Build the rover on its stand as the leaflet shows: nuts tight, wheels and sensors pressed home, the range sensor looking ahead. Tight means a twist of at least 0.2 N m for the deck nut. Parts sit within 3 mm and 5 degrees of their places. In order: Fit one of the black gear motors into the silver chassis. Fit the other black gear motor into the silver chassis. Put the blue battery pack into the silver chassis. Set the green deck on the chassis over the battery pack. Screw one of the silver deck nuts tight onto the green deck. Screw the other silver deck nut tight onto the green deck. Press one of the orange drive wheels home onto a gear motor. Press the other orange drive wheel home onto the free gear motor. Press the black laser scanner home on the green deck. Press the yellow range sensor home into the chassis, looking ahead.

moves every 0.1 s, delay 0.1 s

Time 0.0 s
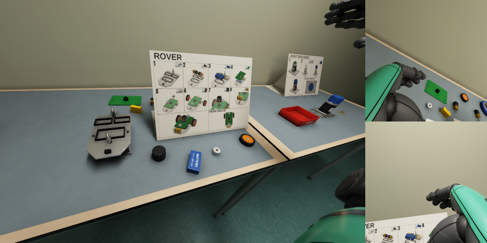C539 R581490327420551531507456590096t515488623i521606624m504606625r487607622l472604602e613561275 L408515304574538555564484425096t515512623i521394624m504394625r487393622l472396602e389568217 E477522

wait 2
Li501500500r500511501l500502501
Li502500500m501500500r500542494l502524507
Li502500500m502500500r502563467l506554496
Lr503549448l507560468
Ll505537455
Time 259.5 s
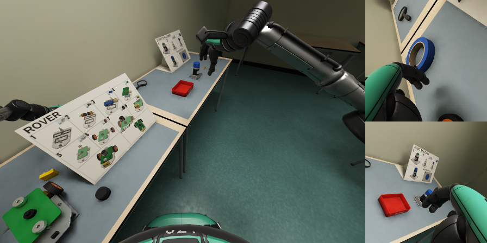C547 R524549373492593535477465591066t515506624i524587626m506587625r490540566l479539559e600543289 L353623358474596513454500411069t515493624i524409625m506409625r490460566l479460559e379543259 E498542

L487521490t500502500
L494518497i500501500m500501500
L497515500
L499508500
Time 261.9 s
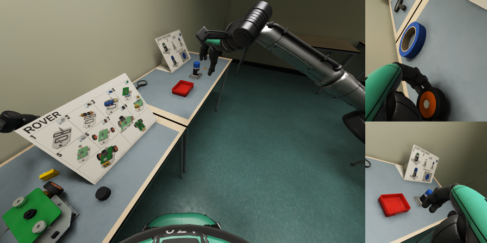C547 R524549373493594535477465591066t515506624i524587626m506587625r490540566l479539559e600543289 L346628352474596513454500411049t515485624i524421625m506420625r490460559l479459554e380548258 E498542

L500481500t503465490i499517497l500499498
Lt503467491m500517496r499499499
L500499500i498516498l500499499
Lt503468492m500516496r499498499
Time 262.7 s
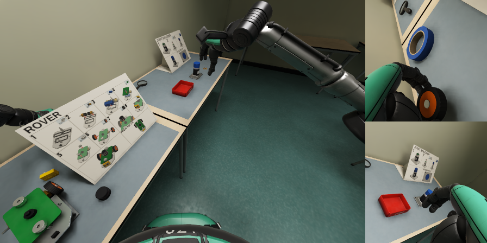C547 R524549373493593535477465591066t515506624i524587626m506587625r490540566l479539559e600543289 L346622353474596513454500411050t515485624i524420626m506420625r490457556l478458551e378544256 E498542

B499495536
Lt503468492i498516497 B499493550
B499491562
B498490570
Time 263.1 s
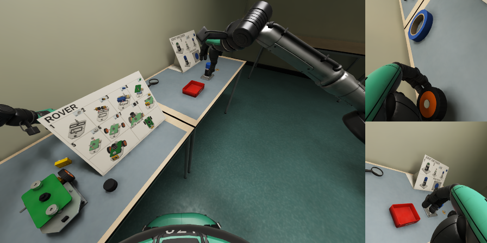C547 R524549373492593535477465591066t515506624i524587626m506587625r490540566l479539559e601543287 L346622353474596513454500411049t515485624i524420626m506420625r490457556l478458551e378544259 E498542

B498489574
B498489576
B499489573
B499490567
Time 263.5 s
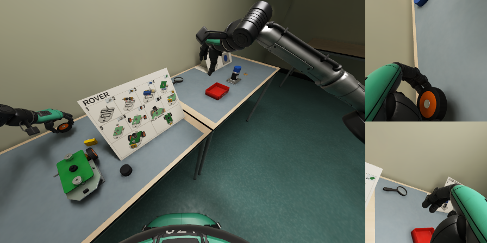C547 R524549373493594535477465591066t515506624i524587626m506587625r490540566l479539559e601543286 L346622353474596513454500411049t516485624i523420626m506420625r490457556l478458551e378544259 E498542

B499492557
B499494545
B499496529
B499498515
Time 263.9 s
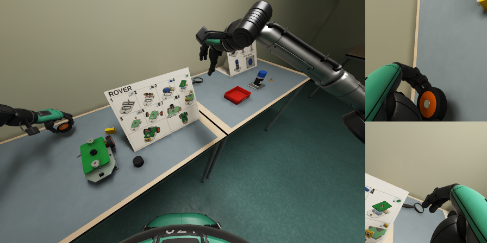C547 R524549373493594535477465591066t515506624i524587626m506587625r490540566l479539559e600543288 L346622353474596513454500411049t516485624i523420626m506420625r490457556l478458551e378544257 E498542

B502500510
B506500519
B511500534
B516500549
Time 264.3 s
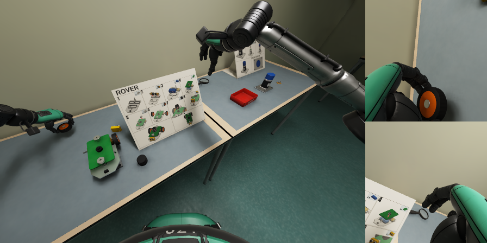C547 R524549373492593535477464591066t515506624i524587626m506587625r490540566l479539559e600543288 L346622353474596513454500411049t516485624i523420626m506420625r490457556l478458551e378544257 E498542

B520501560
B522501569
B523501574
B524501576
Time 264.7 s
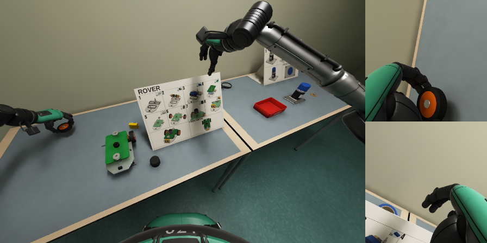C547 R524550373492594535477465591066t515506624i524587626m506587625r490540566l479539559e601543285 L346622353474596513454500411049t516485624i523420626m506420625r490457556l478458551e379544258 E498542

Lt502467491i499517497m499517495 B523502573
B521501568
B519501559
B515500547
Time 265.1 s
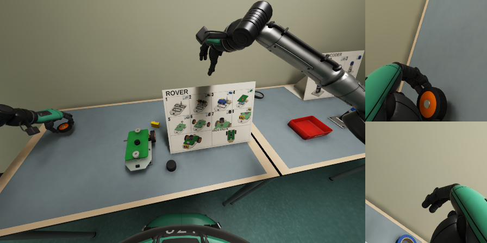C547 R524550373493594534477465591066t515506624i524587626m506587625r490540566l479539559e601543285 L346622352474596513454500411049t515485624i524421625m506420625r490457556l478458551e379544257 E498543

B510500532
B505500517
hold
hold
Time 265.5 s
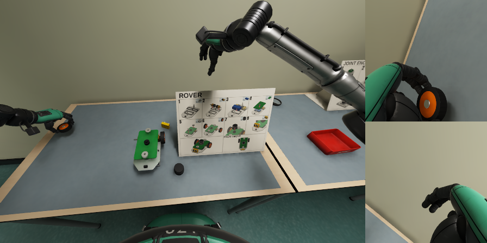C547 R524550373493594535477465591066t515506624i524587626m506587625r490540566l479539559e600543289 L346622352474596513454500411049t515485624i524421625m506420625r490457556l478458551e378544256 E498543

hold
hold
L510501500500499495500
L522502500500497488500
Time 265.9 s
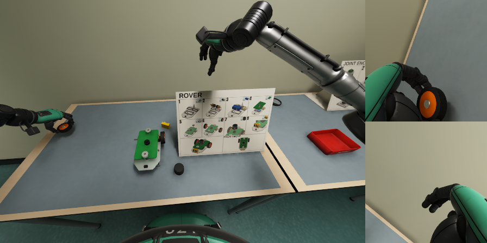C547 R524549373493593535477465591066t515506624i524587626m506587625r490540566l479539559e600543289 L346622353475596513454500411049t515485624i524421625m506420625r490457556l478458551e378544256 E498542

L536504500500495480500
L546505499499494474500
L553504495499494469500
L554502490500494467500e496513486
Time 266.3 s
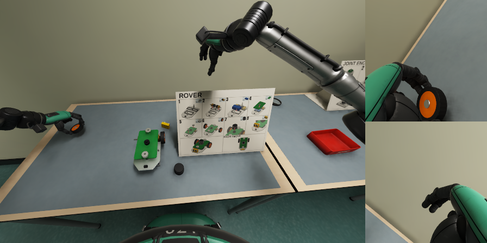C547 R524549373493593535477465591066t515506624i524587626m506587625r490540566l479539559e600543289 L363624352503599512463512408049t515485624i524421625m506420625r490457556l478458551e377545254 E498542

L553500485500494467500e496516478
L551499481500495468500e496516477
L544497481500496471500e497513480
L537498483500497475500e499514482
